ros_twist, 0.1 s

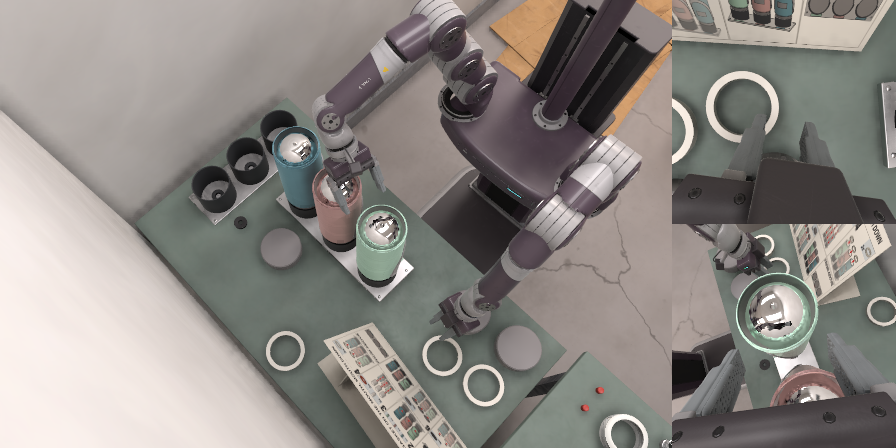R 471 -156 410, 11 55 -83, 98 -20 0, 88. L 497 163 92, 40 -12 -91, -29 -96 0, 39. Base. Camera 830 188 1574, -22 -27 -94, -71 70 -4

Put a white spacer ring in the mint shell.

right_twist: {linear: {x: -0.005, y: 0.000, z: -0.001}, angular: {x: 0.00, y: 0.00, z: 0.00}}
right_gripper: {position: 0.088}
left_twist: {linear: {x: 0.012, y: 0.006, z: -0.041}, angular: {x: -0.03, y: 0.01, z: 0.08}}
left_gripper: {position: 0.039}
cmd_vel: {linear: {x: 0.000, y: 0.000}, angular: {z: 0.00}}
